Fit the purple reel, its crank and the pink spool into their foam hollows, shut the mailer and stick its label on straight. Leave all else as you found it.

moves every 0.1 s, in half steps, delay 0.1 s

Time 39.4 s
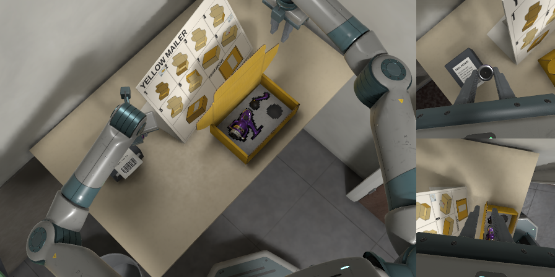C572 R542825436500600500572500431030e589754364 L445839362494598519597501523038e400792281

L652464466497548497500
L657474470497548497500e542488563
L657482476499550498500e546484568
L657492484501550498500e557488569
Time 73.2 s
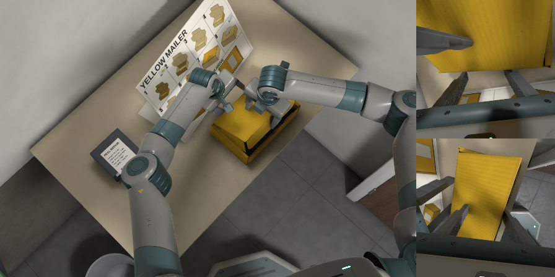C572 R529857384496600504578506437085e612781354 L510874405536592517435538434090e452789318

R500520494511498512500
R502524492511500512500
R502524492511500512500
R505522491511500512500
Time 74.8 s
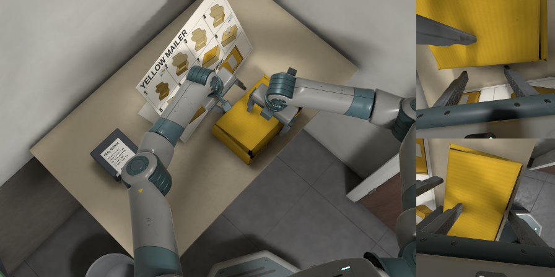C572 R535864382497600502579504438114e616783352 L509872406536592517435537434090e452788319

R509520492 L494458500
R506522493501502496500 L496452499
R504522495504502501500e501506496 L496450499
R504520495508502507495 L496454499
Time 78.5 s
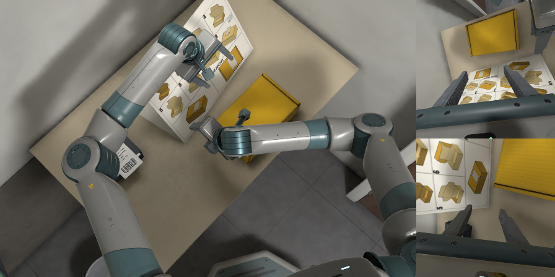C572 R478856367461584538563554444068e589800345 L496812402536592517435537434090e426760320

R366514454523502528500 L501494498
R374510454523502528496
R389506459522502525500
R408504466518502522500
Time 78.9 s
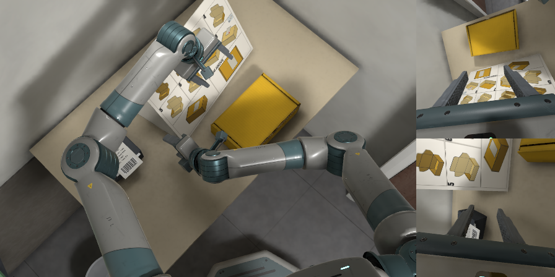C572 R457858360451573548553569451058e575809336 L496812402536592517435537434090e426760320

R434500476515502519500
R457500483511502514500e471516477
R478500489
R489498495503500505503
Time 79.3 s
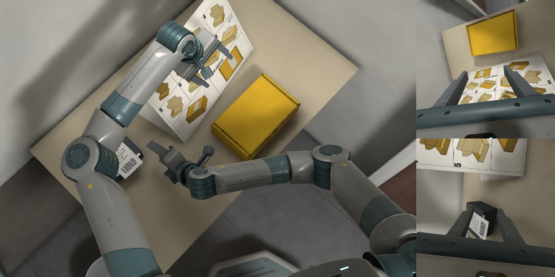C572 R448859357446565553546576455058e569813331 L496812402536592516435537434090e426760320

hold
hold
hold
R502498499500500500503
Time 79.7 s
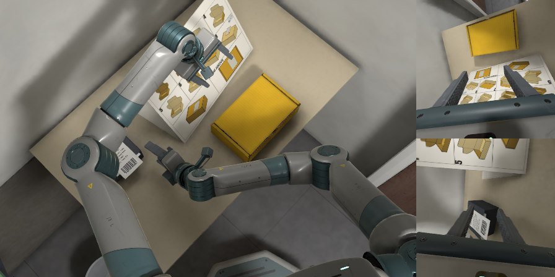C572 R447859357445564553546577455061e569813331 L496812402536592516435537434090e426760320

R502498499500500500495
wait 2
R502498499
hold
R504500501 L505498497
hold
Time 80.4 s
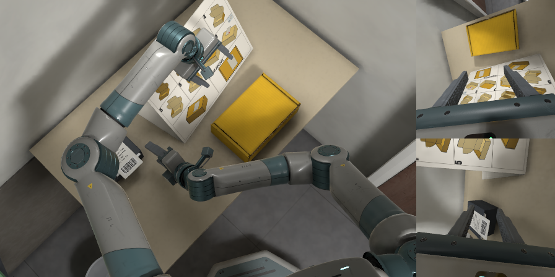C572 R447859357445564553546577455056e569813331 L496812402536592517435537434090e426760320

hold
hold
hold
B497503500
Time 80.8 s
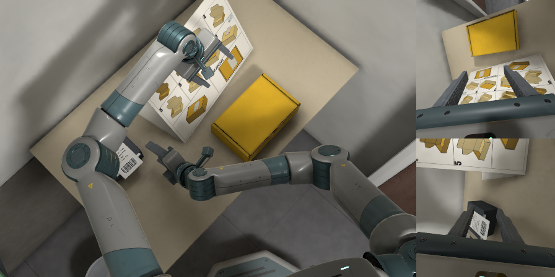C572 R448859357445564553546577455056e569813331 L497812402536592517435537434090e426760320

B489513500
R501496496 B479525500
B473533500
B472533501
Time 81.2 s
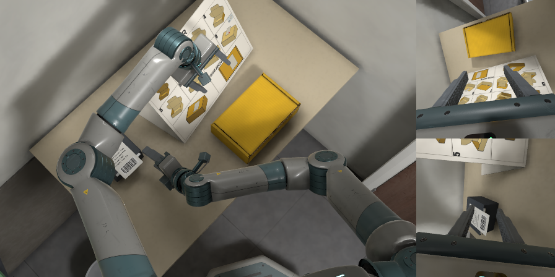C572 R440859346445564553546577455056e563813321 L489812391536592516435537434090e419760310

B478525501
B489513500
hold
hold
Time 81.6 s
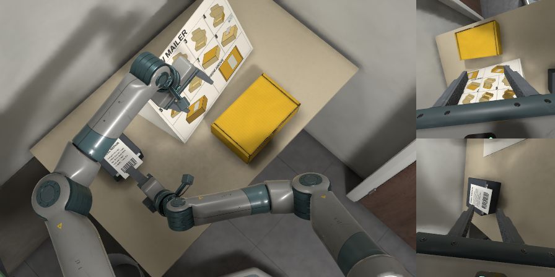C572 R435859339445564554546577455056e558813314 L484811384536592517435538434090e415760303

L509502505
hold
hold
hold
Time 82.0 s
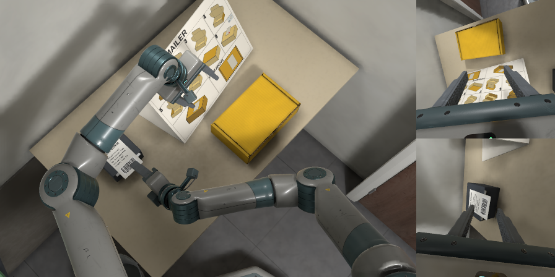C572 R436859341445564553546577455056e558813314 L485812385536592517435537434090e414760303

hold
hold
hold
hold
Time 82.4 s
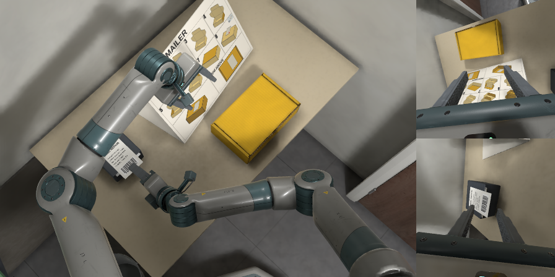C572 R436859341445564553546577455056e558813314 L485812386536592516435537434090e414760303

hold
hold
hold
R494504507510500509500
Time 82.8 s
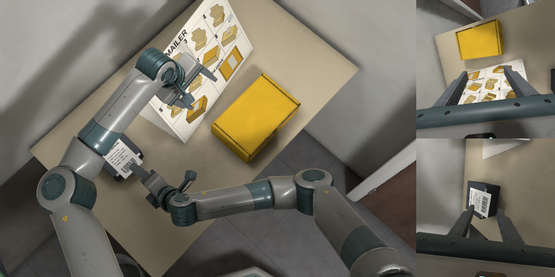C572 R436859340445564553546577455056e558813314 L485812385536592517435537434090e414760303

R485510514518500518500
R478518518527500529500
R475520520530498532500
R475520520525498526500
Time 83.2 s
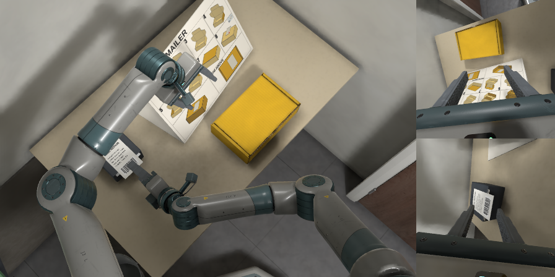C572 R432862344437548561534588466056e559818309 L485812385536592516435537434090e414760303

R475516520
R477514520
R479512521
hold
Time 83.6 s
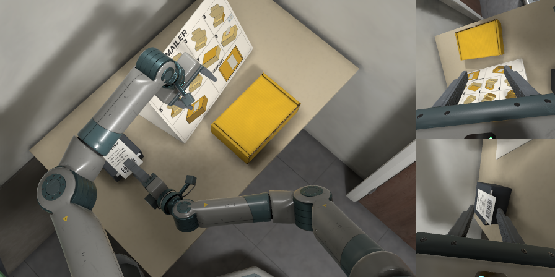C572 R429864347435542563530591470056e557820305 L485812385536592517435537434090e414760303

R496502505500500500478
R503498497
R506496495
R506496495500500500480
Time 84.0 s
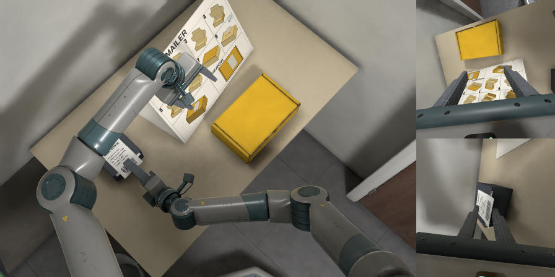C572 R428865348435542563530591470020e556820305 L485812385536592517435537434090e414760303

hold
hold
hold
R502496499500500500486
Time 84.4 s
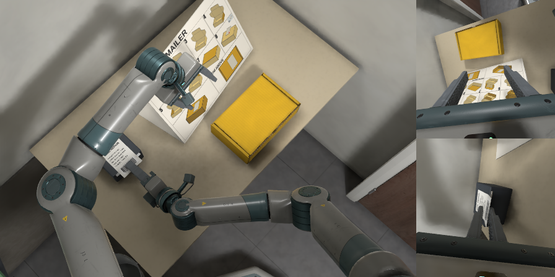C572 R429865348435543563531591470014e556820305 L485812385536592517435537434090e414760303

hold
R502496499
R502498499
hold
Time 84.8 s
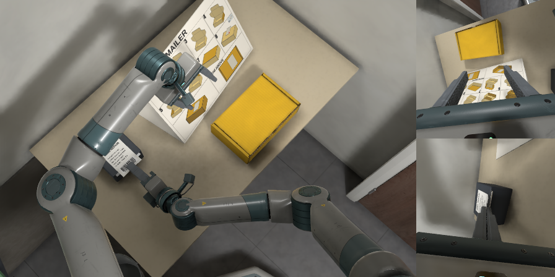C572 R429864347435543563531590470000e557820305 L485812385536592517435537434090e414760303

hold
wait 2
R500490500499500498500
R498482501493500494500
R495474503491500489500
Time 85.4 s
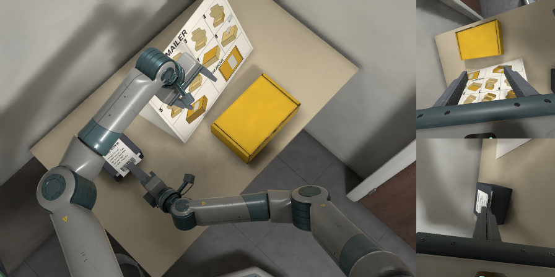C572 R429864347435544562532590469000e556819306 L485812385536592517435537434090e414760303

R493468504489500488500
R490464505488500486500
R492460506486500485500
R491456508484500483500
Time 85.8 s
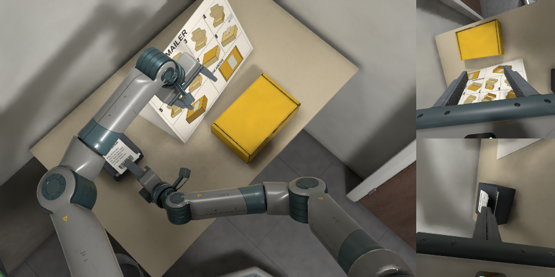C572 R427858349440554559539584463000e553814311 L485812385536592517435537434090e414760303

R491452508484500483500e469442547
R489448509484500483500
R491446508484500485500
R496440507487500488500
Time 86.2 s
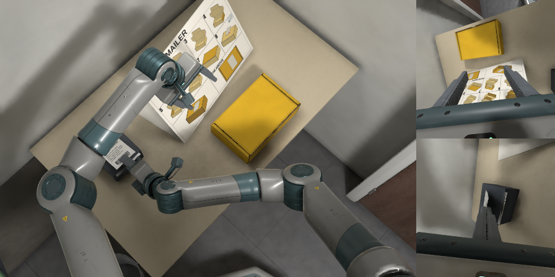C572 R425851350444563554545578457000e548805318 L485812385536592517435537434090e414760303

R509436505
R547442504
R592454507
R628468513
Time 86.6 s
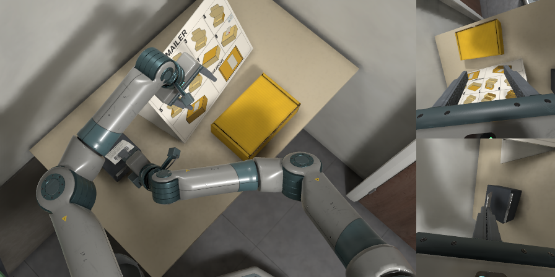C572 R430843351446566552548575454000e552801323 L485812385536592517435537434090e414760303

R644474520
R649482526502498501500e647490532
R650490530
R648494536
